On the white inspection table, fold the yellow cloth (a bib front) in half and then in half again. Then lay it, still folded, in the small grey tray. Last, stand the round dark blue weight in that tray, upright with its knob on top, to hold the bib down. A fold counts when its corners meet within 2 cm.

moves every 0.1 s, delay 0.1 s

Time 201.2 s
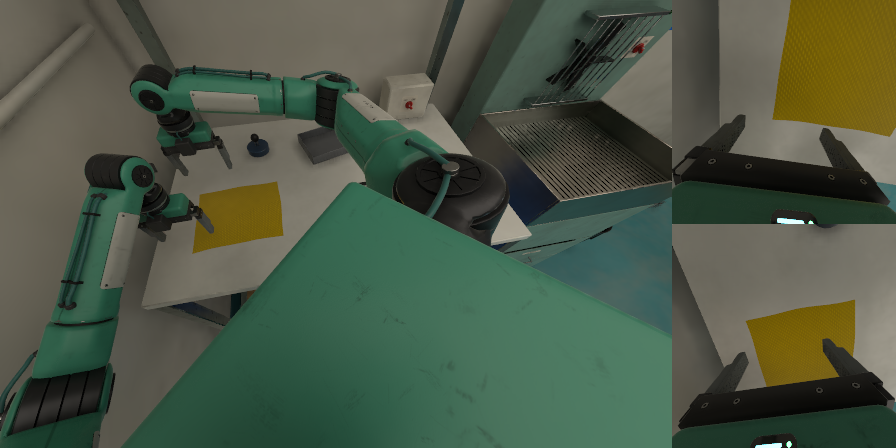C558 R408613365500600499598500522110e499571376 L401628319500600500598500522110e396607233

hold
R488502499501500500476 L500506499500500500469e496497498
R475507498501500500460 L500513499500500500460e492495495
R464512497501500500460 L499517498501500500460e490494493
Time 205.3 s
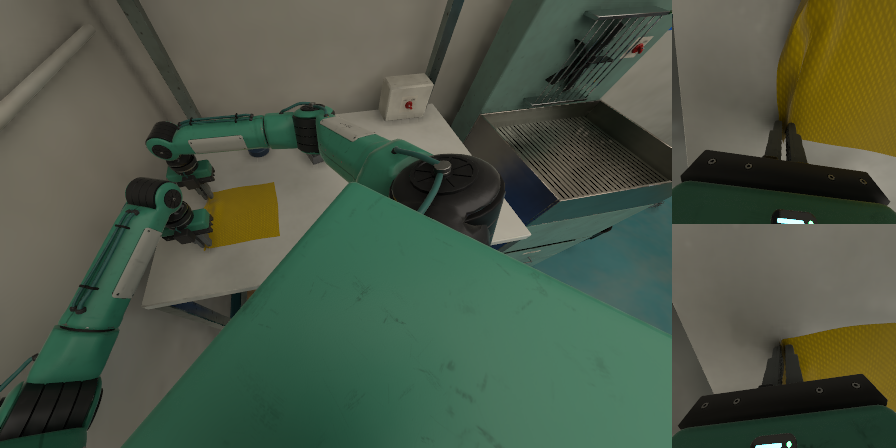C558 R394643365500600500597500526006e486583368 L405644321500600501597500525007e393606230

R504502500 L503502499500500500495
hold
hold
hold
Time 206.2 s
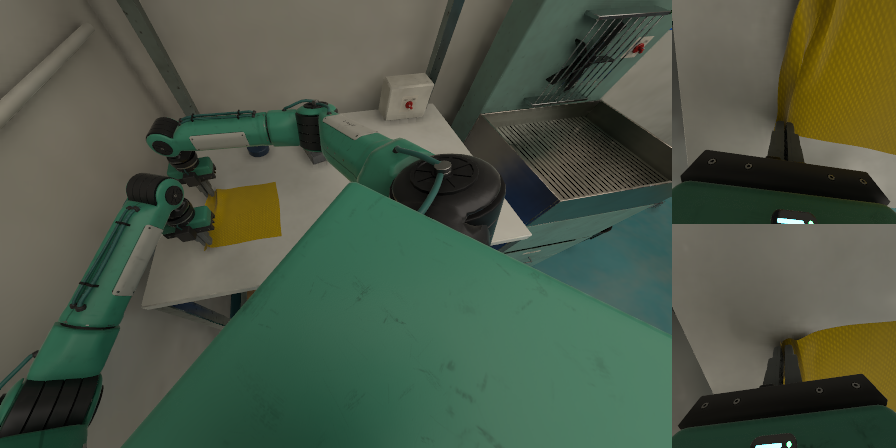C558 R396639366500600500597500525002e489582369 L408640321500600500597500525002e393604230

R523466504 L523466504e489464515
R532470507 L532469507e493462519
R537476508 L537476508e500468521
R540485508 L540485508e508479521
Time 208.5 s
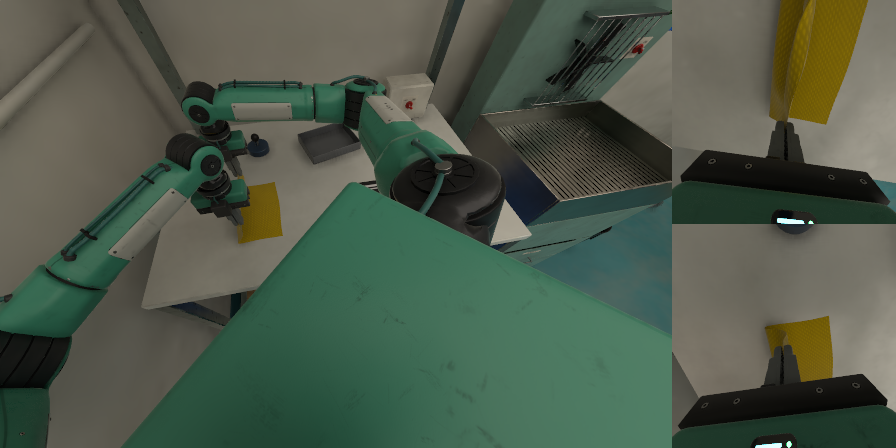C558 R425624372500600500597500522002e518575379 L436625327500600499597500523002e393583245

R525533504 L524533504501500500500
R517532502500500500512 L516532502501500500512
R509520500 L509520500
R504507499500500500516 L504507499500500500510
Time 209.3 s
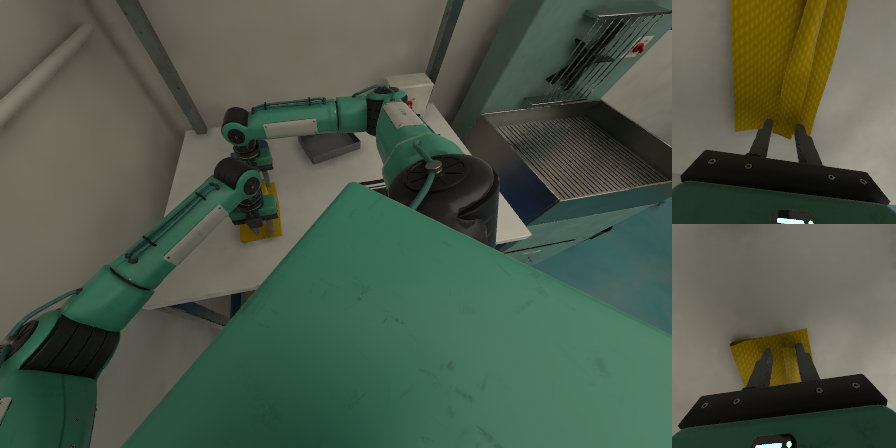C558 R437640374500600499598500522045e529579379 L447640329500600500598500522045e400591249

R502483499e500492502 L503484499
R502473499e499488503 L502474499
R498464499 L498464498
R495462498 L495461498
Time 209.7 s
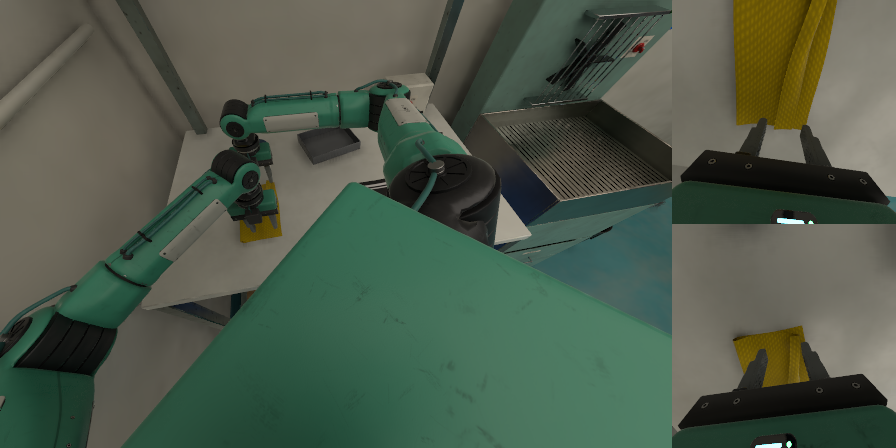C558 R438633374500600499598501522050e530576380 L448634330500600500598500522050e400588250

R495474498 L495474498
R499490498 L498490498
hold
hold
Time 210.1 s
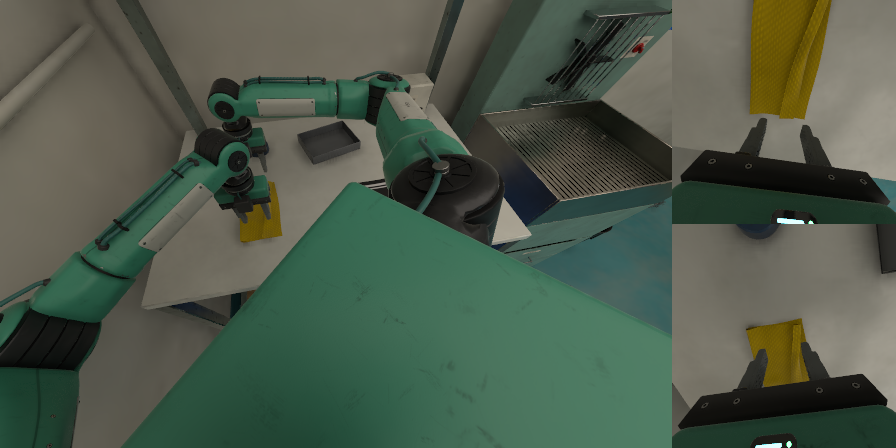C558 R436623374500600499598500522050e529573381 L446623329500600500598500522050e398583251

R500499499
hold
R500499498501500500500 L499500498
L498500498
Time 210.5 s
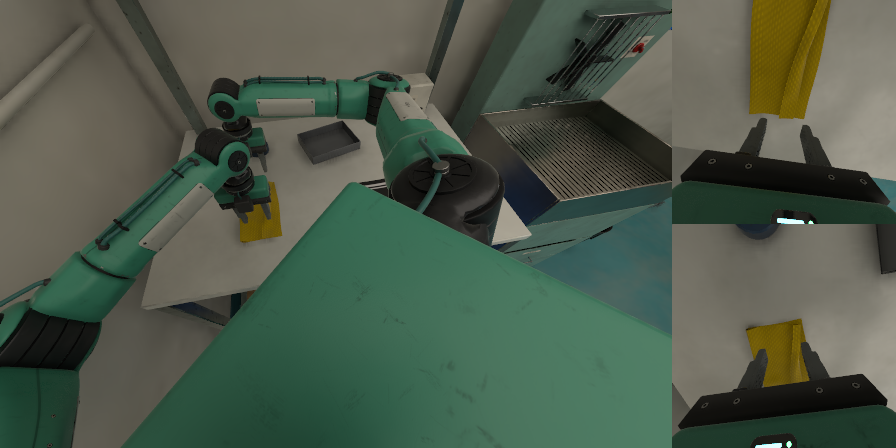C558 R436623374500600499598500522050e529573380 L446623329500600500598500521050e398583251

hold
hold
hold
Le499496501
L499498498
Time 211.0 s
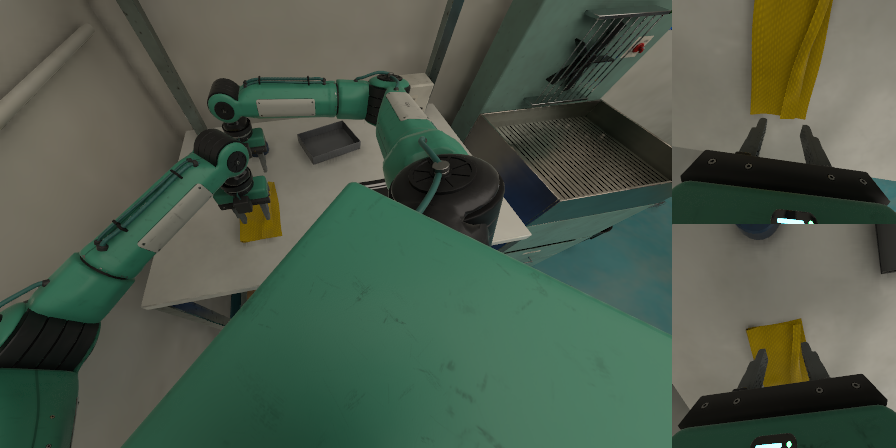C558 R436623374500600500598500522050e529573380 L446624329500600500598500521050e398584250

L497496498500502500500e496487502
R500498499 L494495498499504501500e493478502
L491493497498504501500e491471502
L488491497498504500500e490467501
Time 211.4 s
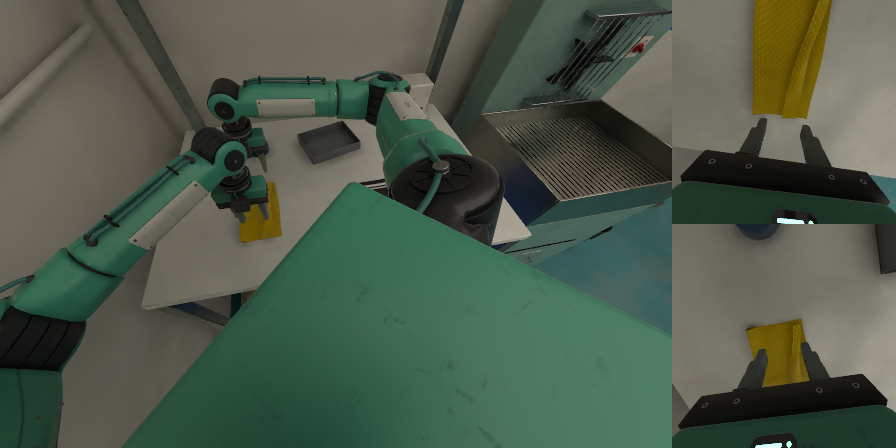C558 R436623374500600500598500522050e529573380 L444623329499600499598501519050e396578251

L485488497498504500500e490459501
L481485496498503500500e489453498
L477482495498502500500e490448496
L474479495498500500500e494446496
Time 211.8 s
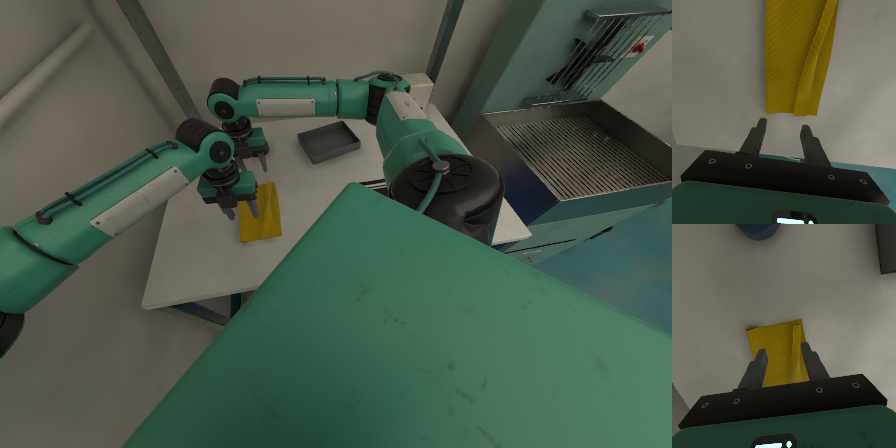C558 R436623374500600500598500522050e529573380 L438618328499600496599502513050e391561250

L473476496499498500500e496447493
L471474497500497500500e499446491
L471472497501496499500e501449490
L472471498502495499500e503454489
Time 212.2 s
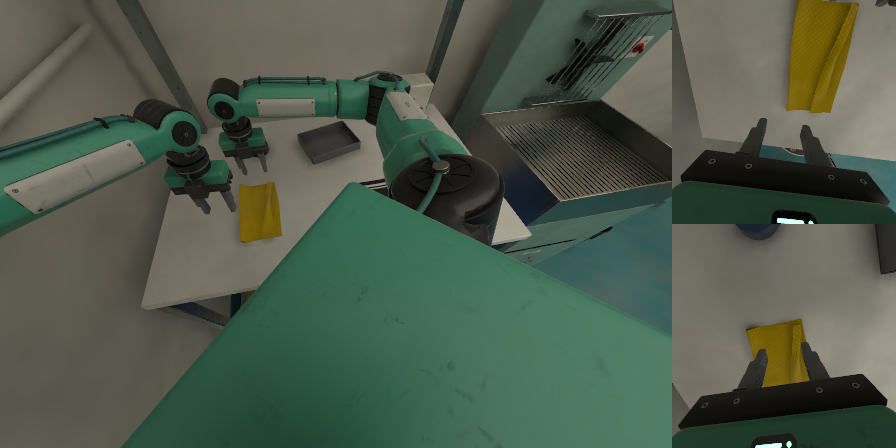C558 R436623374500600500598500522050e529573380 L426609327498600494599502515050e389537246

L475472499503495499500e505460490
L478474499503495500500e506467491
L482477499503496500500e506473493
L487483499502497500500e504483495
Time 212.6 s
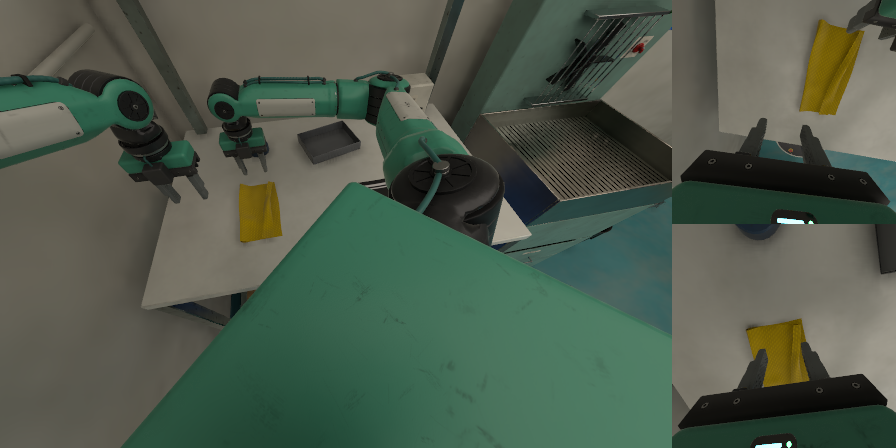C558 R436623374500600500598500522050e529573381 L415598327500600498597501522050e390519241

L493489499e503491498
hold
hold
L500499498
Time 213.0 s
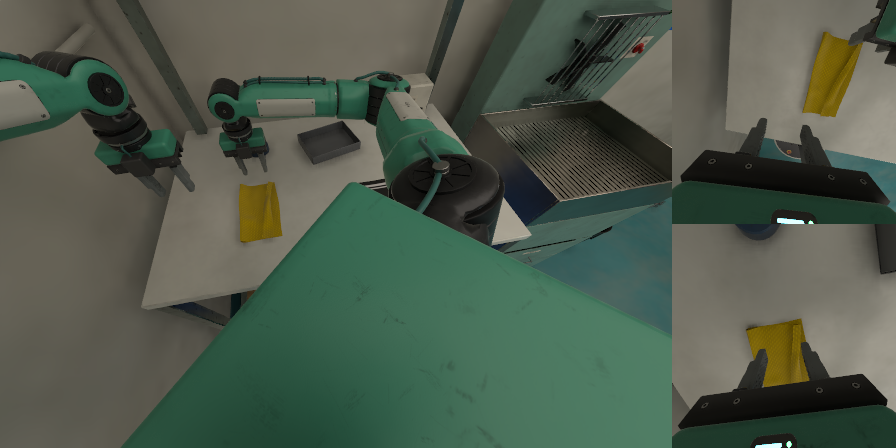C558 R436623374500600500598500522050e529573381 L412593327500600500597500525050e391513239

hold
hold
L500499498501500500500
R501499497500498500500
R501499494500494500500
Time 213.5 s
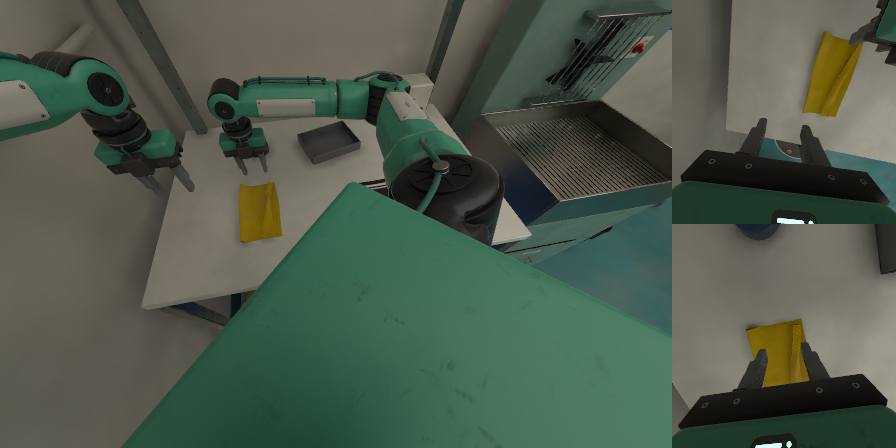C558 R436623374500600500598500522050e529573380 L412593327500600500597500525050e391513239

R501499491500489500500 L501499499
R502499489500485500500
R502499488500483500500
R502499487500483500500
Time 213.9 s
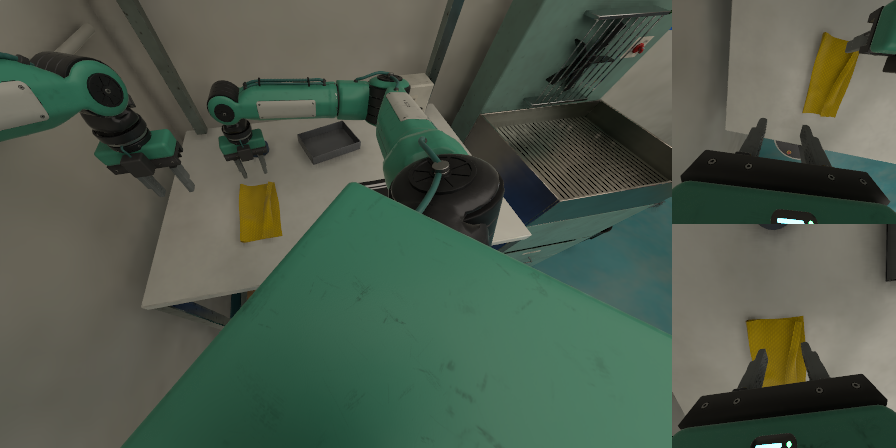C558 R437623371500600500593500536050e529573380 L412593327500600500597500525050e391513239

R502498486500483500500
R502498487500483500500
R502499487500483500500
R502499487500483500500
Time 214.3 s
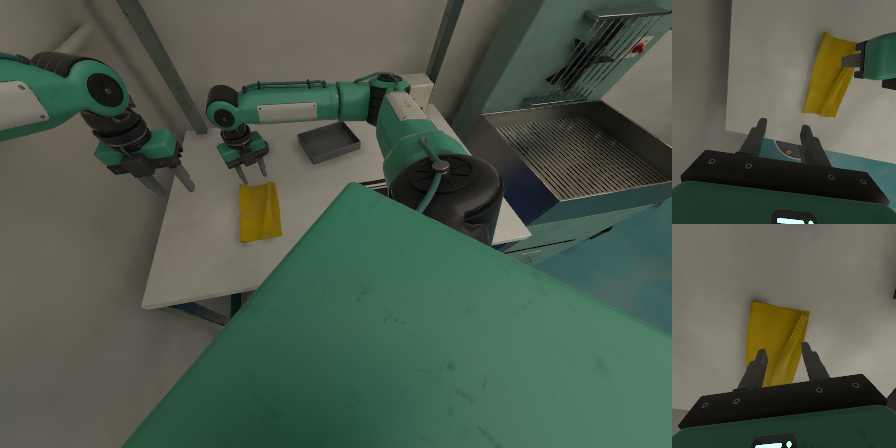C558 R438623366500600500581500558050e529573380 L412593327500600500597500525050e391513239

R502499486500483500500
R502499486500483500500e497496501
R503500485500483500500e498496501
R503500485500483500500e498500500
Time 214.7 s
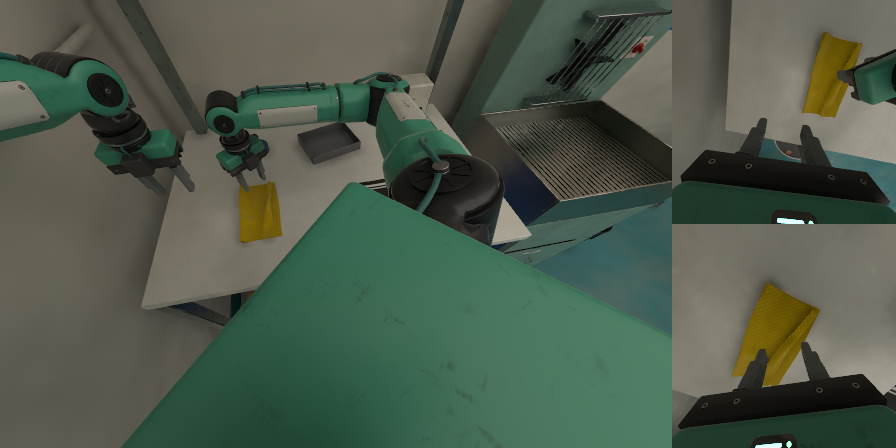C558 R438623361500600500564500577050e528573381 L412593327500600500597500525050e391513239

R503501484500483500500
R503501482500482500500
R503502480500483500500
R503503479500483500500
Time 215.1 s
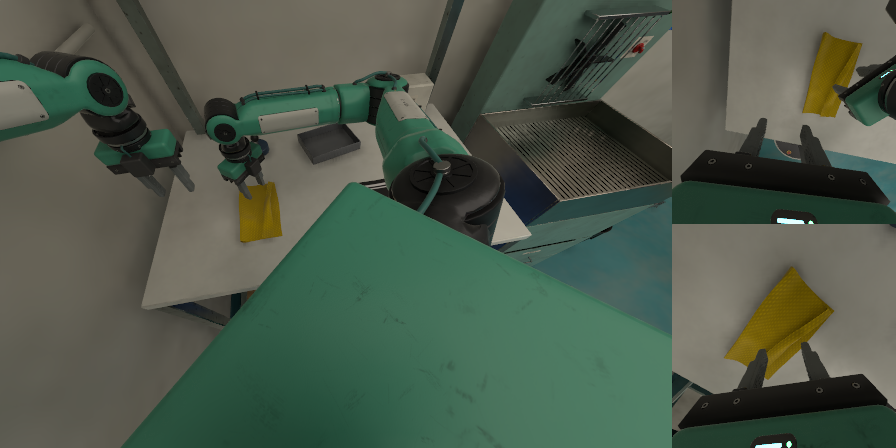C558 R439624355500600500542500591050e528573381 L412593327500600500597500525050e391513239

R503505477500483500500
R504506475500483500500
R504506474500483500500
R504506473500483500500
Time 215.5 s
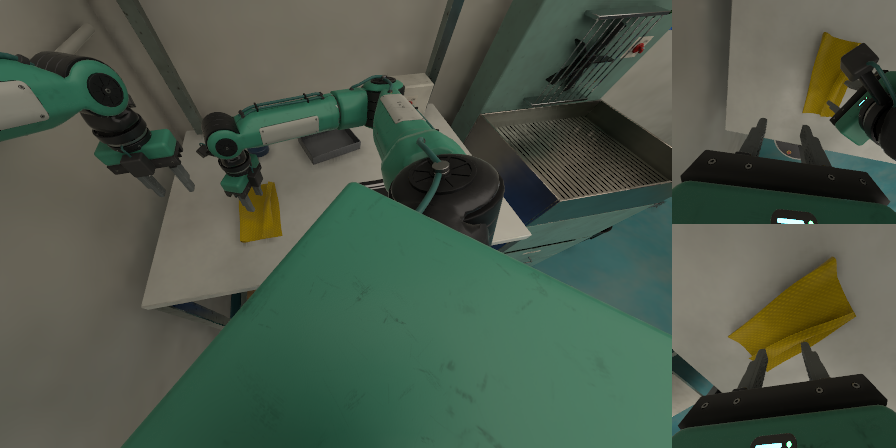C558 R441626345500600500518500598050e526575380 L412593327500600500597500525050e391513239

R504507472500482500500
R504507472500482500500
R504506474500484500500
R503505478500487500500
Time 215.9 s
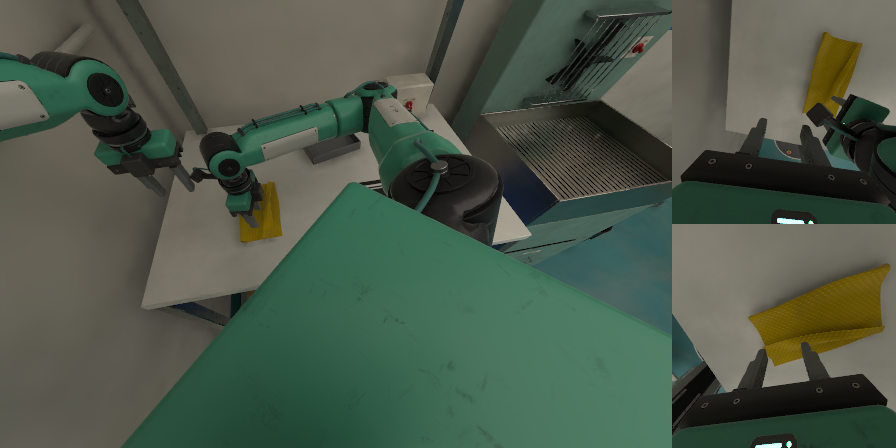C558 R442630334500600500491500600050e522577379 L412593327500600500597500525050e391513239

R503504484499491500500
R502502492499495500500
hold
hold
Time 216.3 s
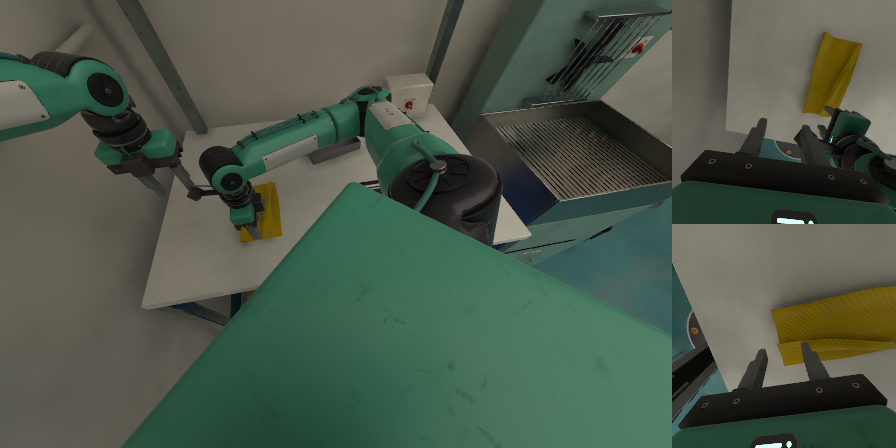C558 R443632328500600500477500597050e520579379 L412593327500600500597500525050e391513239

hold
hold
R499498498
R498498498
R498499498
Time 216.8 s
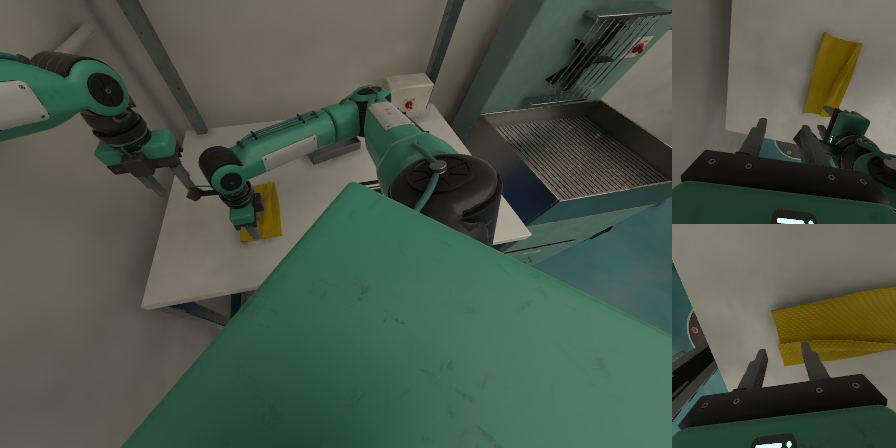C558 R443632328500600499477501597050e520579379 L412593327500600500597500525050e391513239

hold
hold
R499499501501507500500
R498499504501515500495
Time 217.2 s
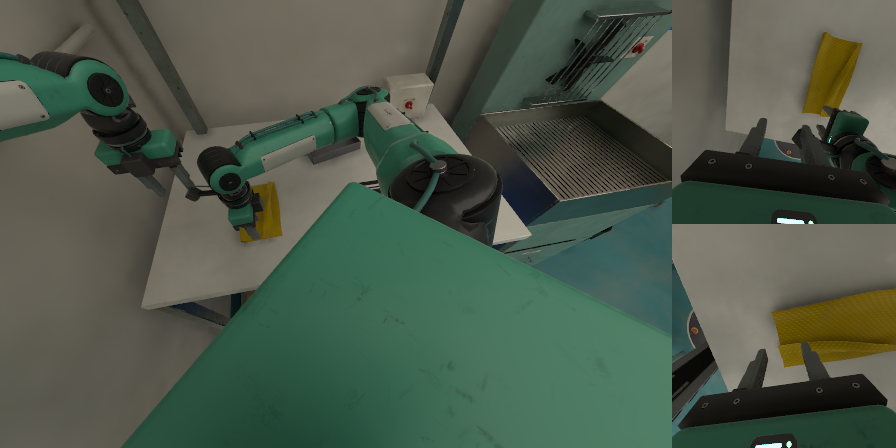C558 R442632328500600500478500598050e519579379 L412593327500600500597500525050e391513239

R497500506501518499500
R498500506501518499500e499500500
R498500505501517500500e500498501
R497499506501517500494
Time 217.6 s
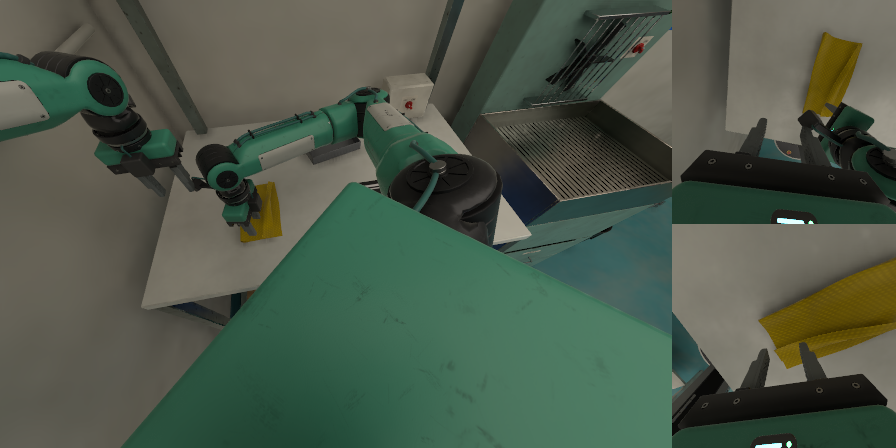C558 R441632331501600501504499600045e519580378 L412593327500600500597500525050e391513239

R497499506501518500500
R497499506500518500497
R498500506500517500500
R498500505501517500500
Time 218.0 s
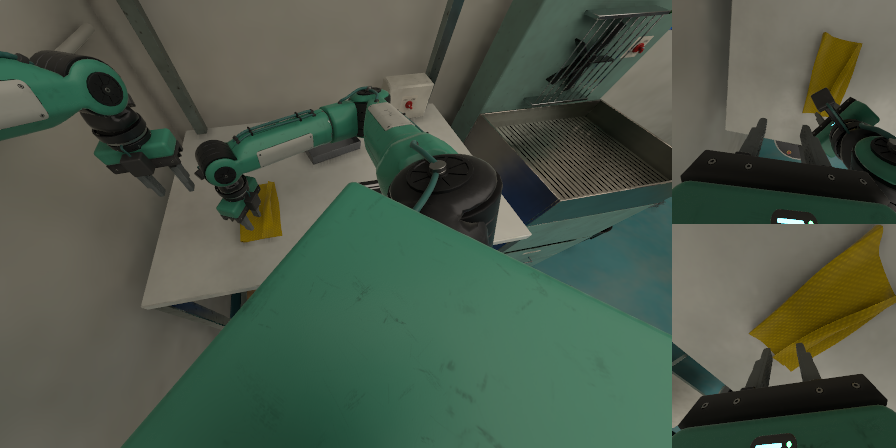C558 R440632334501600501530499595036e520579378 L412593327500600500597500525050e391513239

R497499505501517499500
R497499505501517499494
R497500506501518500500
R497500506501518500497
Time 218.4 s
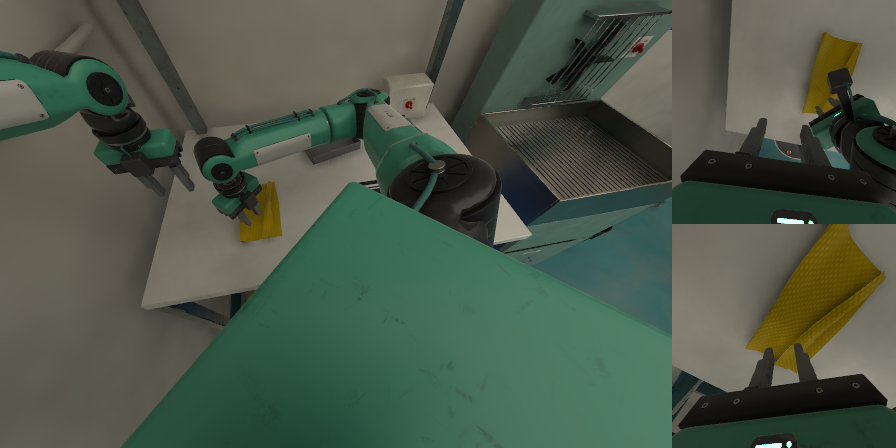C558 R439632337502600501553498585030e519580378 L412593327500600500597500525050e391513239

R497499506501517500500
R498499505501517500497
R498499505501517500500
R497500506501518500500
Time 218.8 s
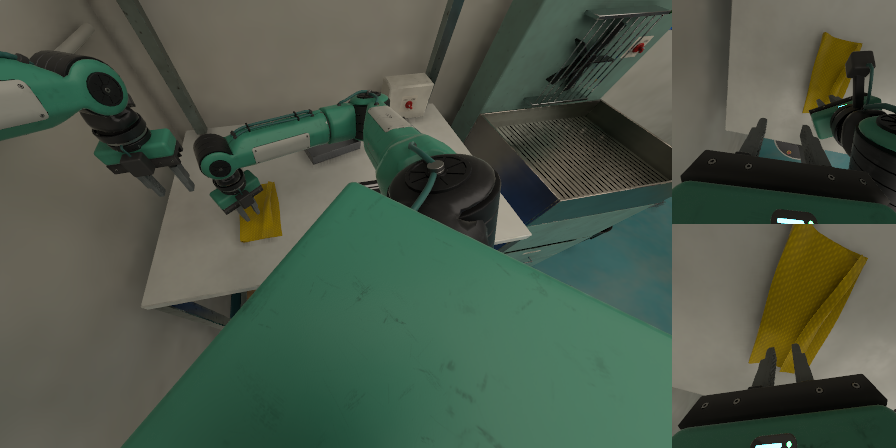C558 R438632340503600502573497568024e519581378 L412593327500600500597500525050e391513239

R497500506501518500500e498499500
R497499506500517500494
R497499506500517500500
R498499505501517500497
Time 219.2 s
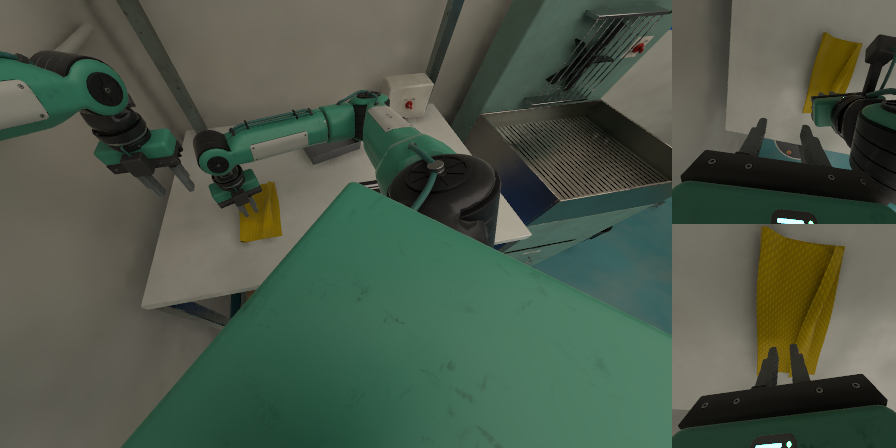C558 R436632343503600501588497547018e519581378 L412593327500600500597500525050e391513239

R498499505501517500500
R498501505501516500500
R499511503501511499500
R499519500500504500500
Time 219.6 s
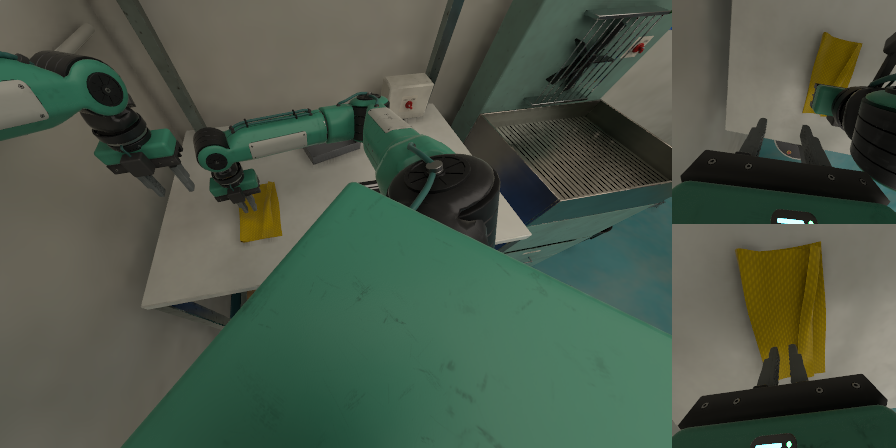C558 R435633345504600502597496524015e519582378 L412593327500600500597500525050e391513239

R500519498
R501514498
R500509499
R500505499
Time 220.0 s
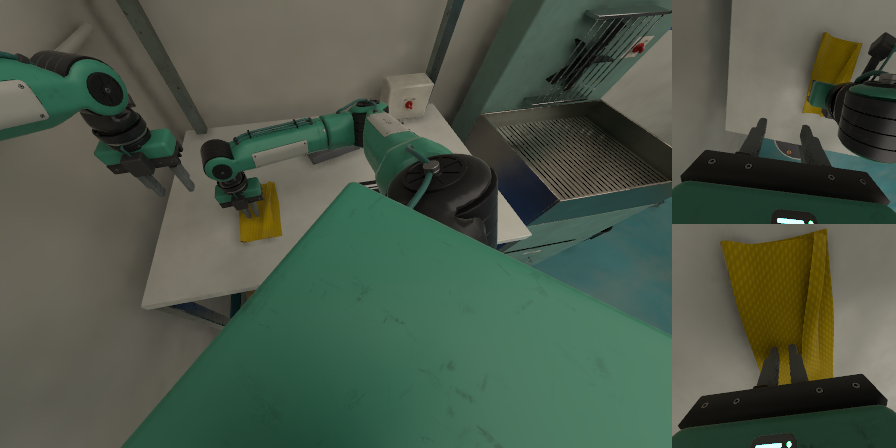C558 R435641345504600501597496523015e520586376 L412593327500600500597500525050e391513239

hold
R501500498
hold
R500499499
